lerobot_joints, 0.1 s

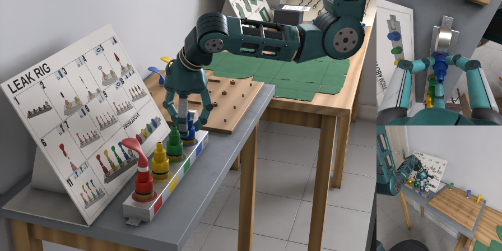R joints -15 -4 105 -29 -73 -132, 404 35 56, 0 0 -100, -85 52 0, 26, tips 0 -19 151, 19 11 151, -20 11 152. Torso joints 842. Base. Camera 262 1167 605, 11 -90 -43, -99 -12 0
{"j1.pos": -15.3, "j2.pos": -4.3, "j3.pos": 105.2, "j4.pos": -29.3, "j5.pos": -73.4, "j6.pos": -131.6, "grip.pos": 17, "thumb_x.pos": 0.0, "thumb_y.pos": -18.7, "thumb_z.pos": 150.8, "index_x.pos": 19.0, "index_y.pos": 11.0, "index_z.pos": 151.3, "middle_x.pos": -19.7, "middle_y.pos": 11.4, "middle_z.pos": 151.8, "t1.pos": 842.1, "forward.pos": 0.0, "left.pos": 0.0, "turn_left.pos": 0.0}

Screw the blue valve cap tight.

{"j1.pos": -16.5, "j2.pos": -3.5, "j3.pos": 104.4, "j4.pos": -32.3, "j5.pos": -77.0, "j6.pos": -125.3, "grip.pos": 7, "thumb_x.pos": 0.0, "thumb_y.pos": 8.7, "thumb_z.pos": 134.1, "index_x.pos": -17.0, "index_y.pos": -9.0, "index_z.pos": 123.3, "middle_x.pos": 17.3, "middle_y.pos": -8.6, "middle_z.pos": 122.8, "t1.pos": 842.1, "forward.pos": -0.1, "left.pos": 0.0, "turn_left.pos": 0.0}
